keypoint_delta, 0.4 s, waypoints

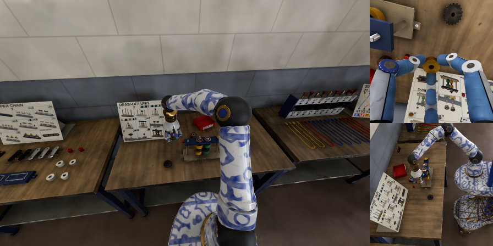R -74 580 493, 0 100 0, -98 0 19, 24, tips 0 -19 146, 16 10 146, -19 11 146. Base. Camera 1622, 0 68 73, 100 0 0

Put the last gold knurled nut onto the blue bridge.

R532478496482500521517500477t500509496i488493494m512493494 B500500500
